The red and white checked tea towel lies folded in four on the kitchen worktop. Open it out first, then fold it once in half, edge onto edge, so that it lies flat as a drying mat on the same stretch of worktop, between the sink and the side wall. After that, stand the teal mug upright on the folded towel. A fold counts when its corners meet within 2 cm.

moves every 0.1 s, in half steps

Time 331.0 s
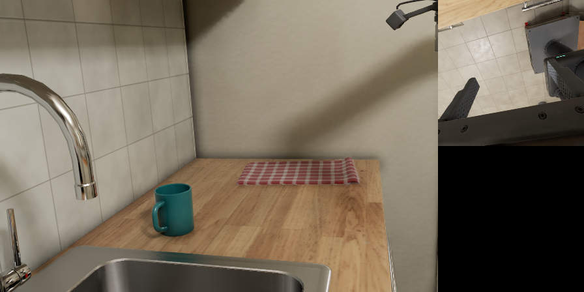C512 R595529433500600500531500595110e678465490

hold
R474510510499496506500
R435524528499490516500
R408536540500486524500
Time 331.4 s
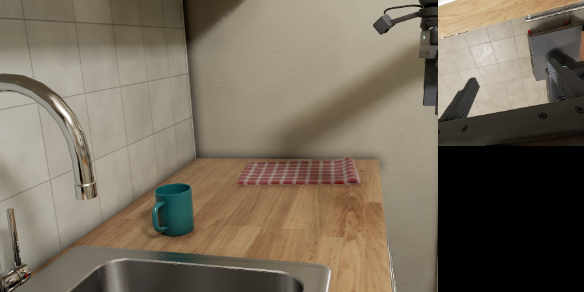C512 R587532437493600500527502596110e676466489

R402538543499484528500
R400536543499484528500
R400536543499486528500
R400536543499486528500
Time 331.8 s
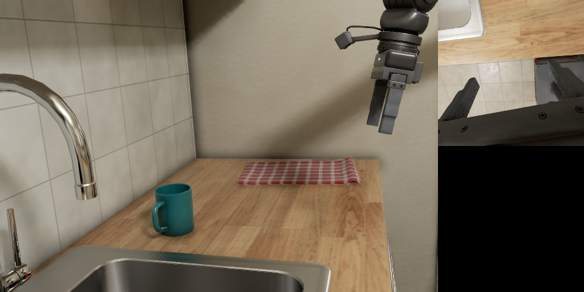C512 R566540446474596497515507599110e672466488

R400536543499484528500
R400536543499484528500
R400536543499484528500
R400536541499486528500
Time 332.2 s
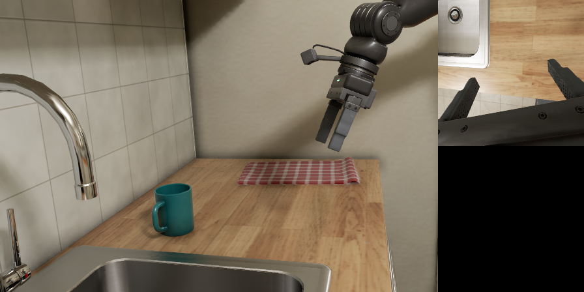C512 R545548455456590493502509600110e664468488

R400534541499486528500
R402534541499484528500
R402534541499484528500
R402534541499484528500
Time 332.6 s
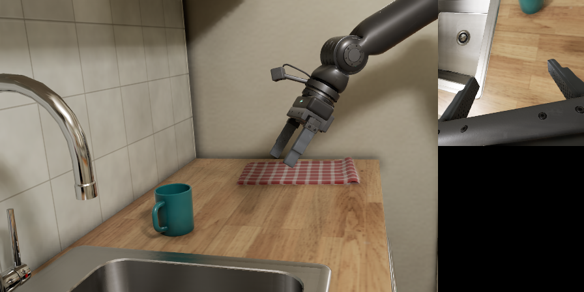C512 R527554462443581488491509599110e652472489

R402534541497486528500
R402534541497486528500
R402534541499484528500
R402532541499484528500
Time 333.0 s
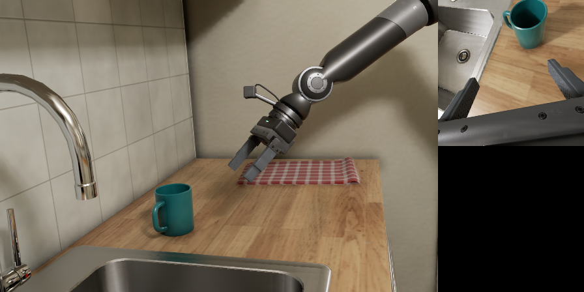C512 R504563471429567479477505597110e637479498

R402532543497486528500
R404530541497486528500
R404530541497484528500
R428520533498488522500
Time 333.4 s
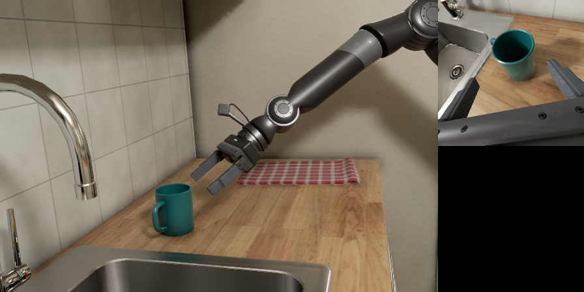C512 R487569478421554472467501594110e620494519

R464508521
hold
R500498500500500502500
hold
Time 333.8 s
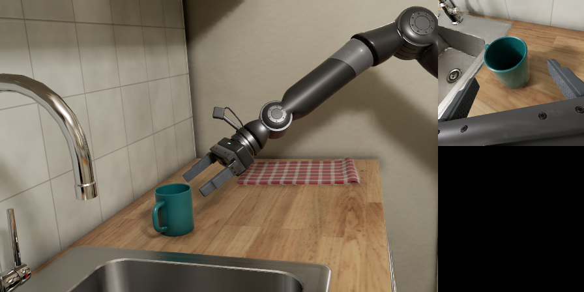C512 R482570480419550470465500594110e617499525

hold
R487506494
R466520484
R451530478
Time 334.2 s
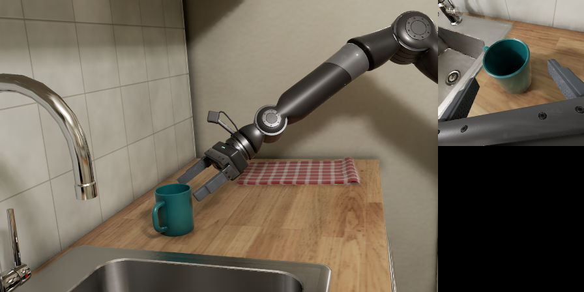C512 R478573478419550469465500594110e614501523

R447530479
R449530480
R449530480
R462522484
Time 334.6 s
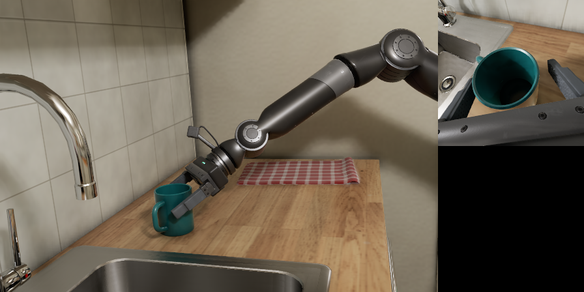C512 R467579474419550469465500594110e604511517

R483510491
R496500499
R500498502500500500460
R500498500500500500460
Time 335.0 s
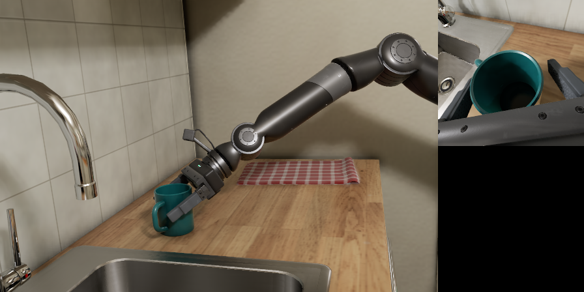C512 R465579473419550469465500594110e603513516

R500500500500500500460
R500500500
hold
R502498502500500500460
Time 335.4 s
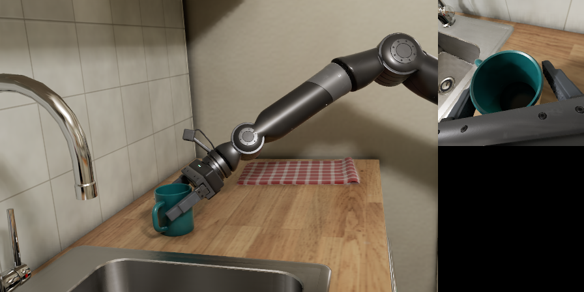C512 R465580473419550469465500594089e603513516

R502500502500500500466
R500500500
hold
hold
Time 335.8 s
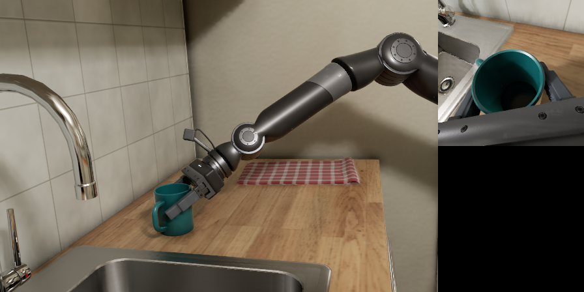C512 R466579473419550469465500594079e603513516

hold
hold
R486480524
R472460550500502500500
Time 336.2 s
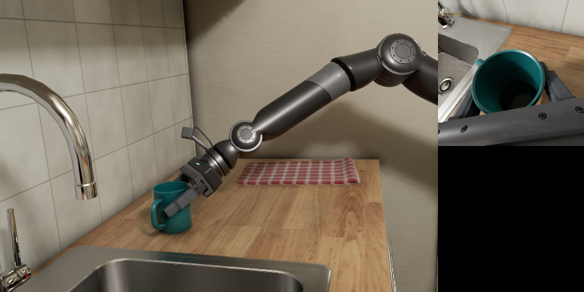C512 R464577477419550470465500594079e603514517

R460458574500508500500
R452474581500512500500
R446488593500514502500
R446496599500516502500
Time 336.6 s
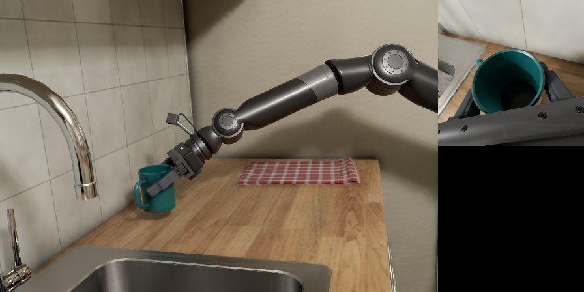C512 R453573494417550476473500596079e600519518

R446502599500516500500
R449506591500516500500
R459516576
R471522556500504502500
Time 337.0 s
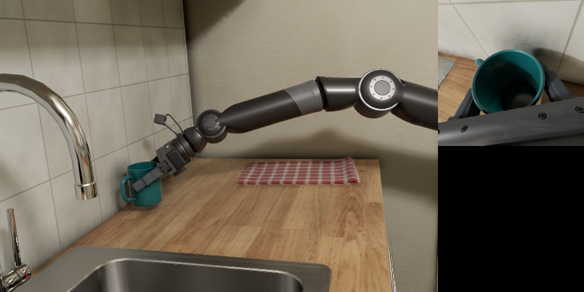C512 R444575510415550483481500598079e593533518

R480526535
R489524516
R497516506
hold
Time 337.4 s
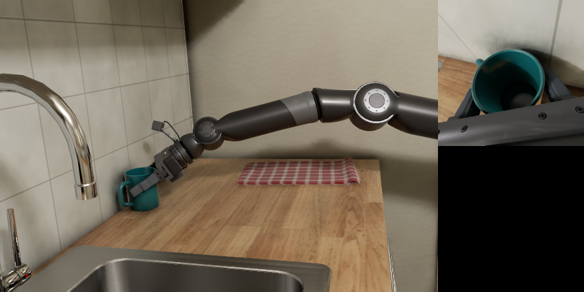C512 R441579515415550484481500598079e591540520

hold
R500502500500500500531
hold
hold
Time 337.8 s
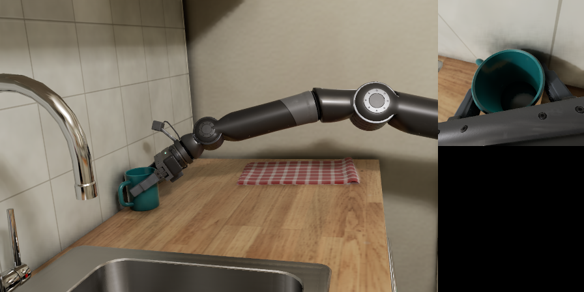C512 R441579515415550484481500598079e591540520

hold
hold
hold
R500500500
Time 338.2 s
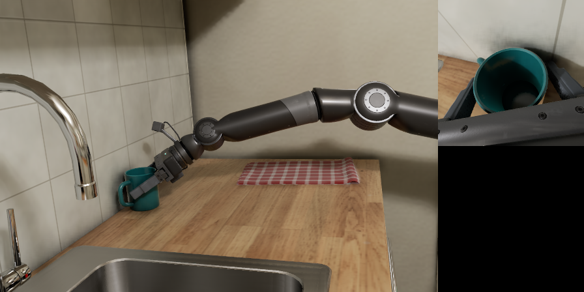C512 R441580514415550483481500598105e591540519

hold
R504496513
R532478517
R564458520
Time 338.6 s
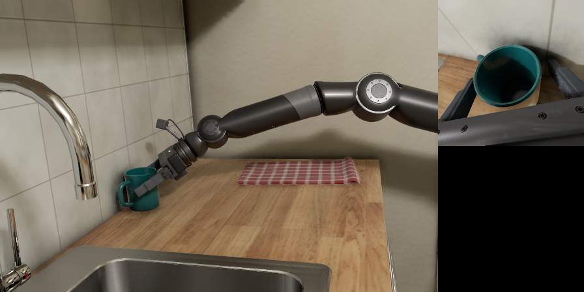C512 R446577516415550484481500598110e593535522

R586450518
R592460521501500496500
R594478532501504484500
R598496542499508471500
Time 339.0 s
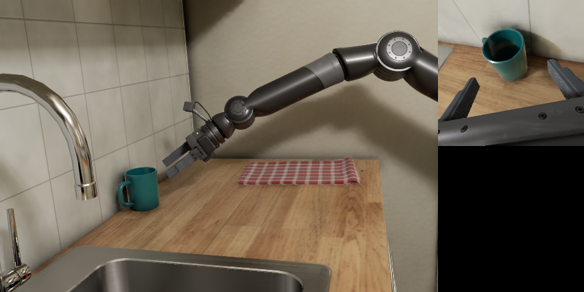C512 R463570521416553485483500599110e608512530

R601508551498512465500
R604512555500512464500e549434475
R604512557500510464500e544444477
R604512557500510464500e541452482
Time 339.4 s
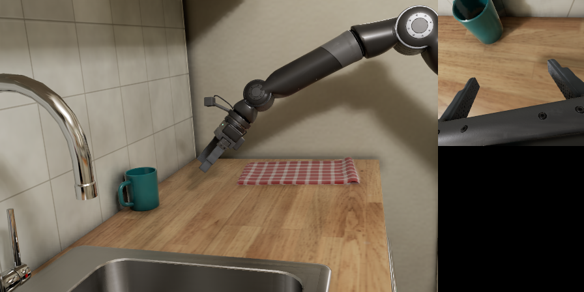C512 R484572532431572491492504600110e619498527

R606514558500512464500e538460488
R606514556500512464500
R606512558500512462500
R606512558500512462500
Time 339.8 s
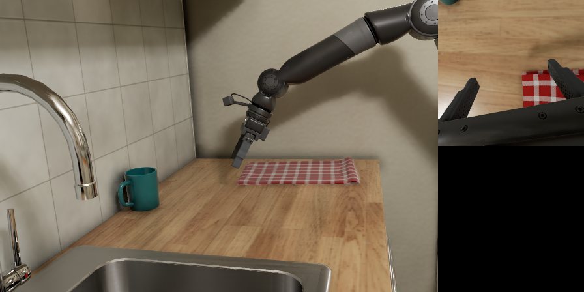C512 R509575546453588496503505600110e627490525

R608510556500512464500
R608510556500512464500
R608510556500512464500
R608510558500512464500
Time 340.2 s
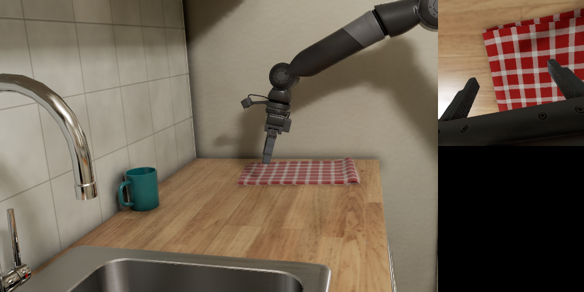C512 R532577558476597499512504599110e633485525

R606510556500512464500
R599512553500510464500
R578524541501508472500
R552538529501506482500
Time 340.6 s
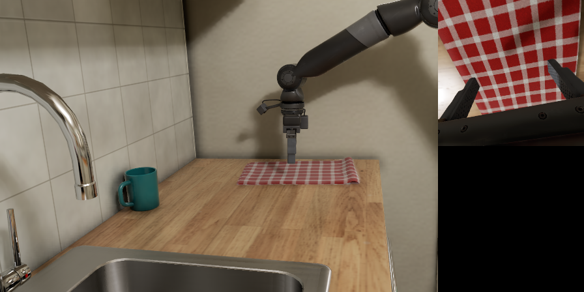C512 R549580566496600500519501598110e635484526

R526548514
R509548506
R502542500500500498500
R498532500
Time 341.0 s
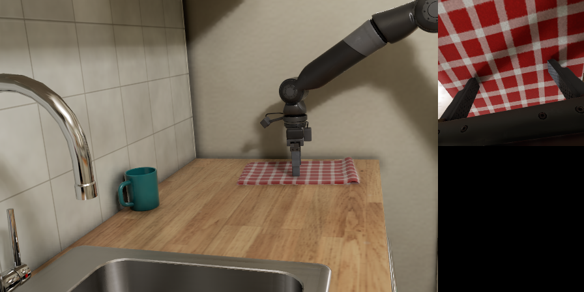C512 R553590568500600500520500598110e633487528

R498518500
hold
hold
R504508490500514500500
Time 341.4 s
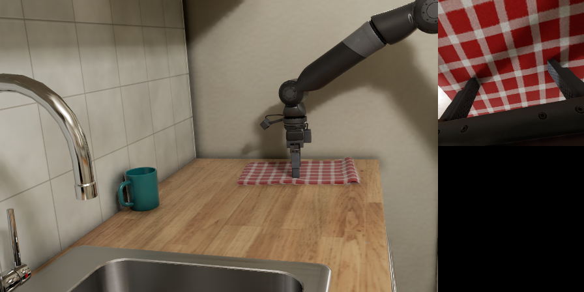C512 R553591568500600500521500598110e632487528

R507506483500530500500
R510506475500538500500
R508506473498540500500
R508506473498540500500
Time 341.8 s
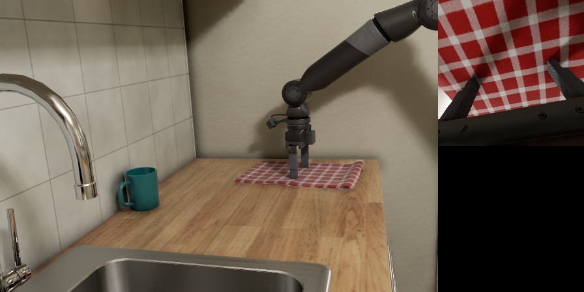C512 R554591564500600500543500590110e633485524

R510506475500540500500
R510506473500540500500
R508506473498540500500
R508506473498540500500
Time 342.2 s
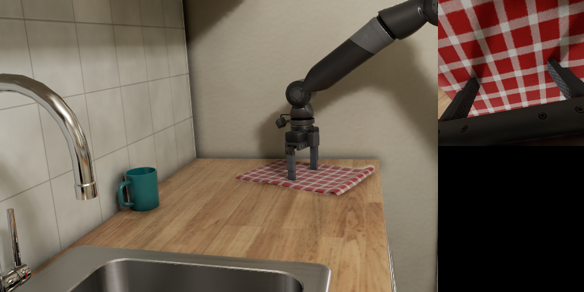C512 R556591559500600500567500575110e634483520

R510506473498540500500
R510506475498540500500
R511506480498540500500
R515506484498540500500
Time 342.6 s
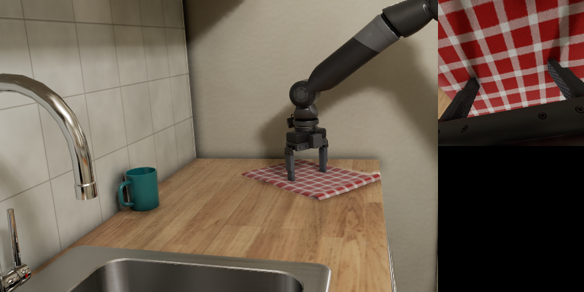C512 R558591555500600500585500553110e635482516

R518506491500540500500
R521506497500540500500
R522506502498540500500
R522506502498540500500
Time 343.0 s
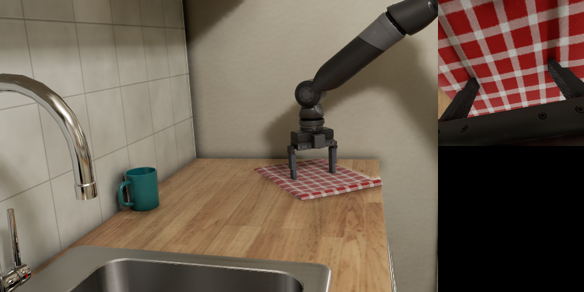C512 R562591554500600500597500524109e636480513

R522506502500540500500
R522506502500540500500
R524506502498540500500
R522506502498540500500
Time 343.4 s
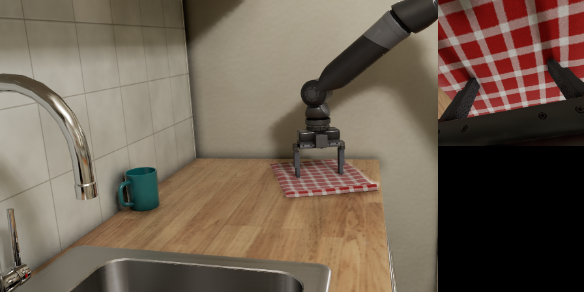C512 R567591555500600500600500496109e638479511

R522506504500540500500
R522506502500542500500
R522506502500538500500
R514506500500524500500
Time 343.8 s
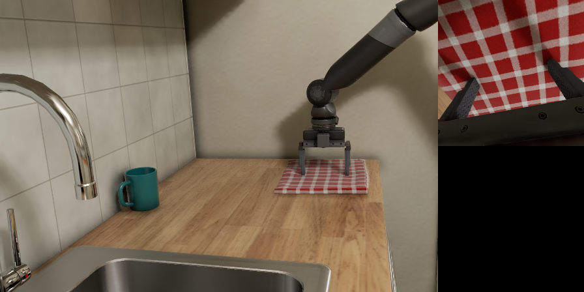C512 R571591556500600500595500470109e640478509

R506506499500510500500
hold
R502506500
R502502502500502500494
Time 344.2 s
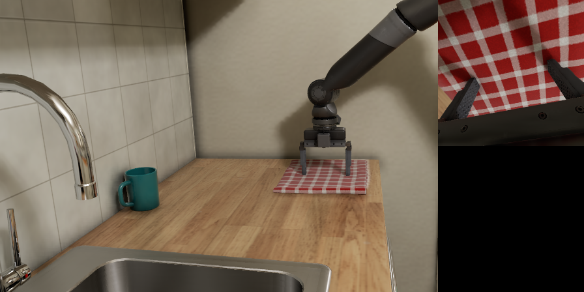C512 R571591555500600500595500468109e640477509

R504480511
R510458526504500499490
R516458551511498498474
R523478571515498496460
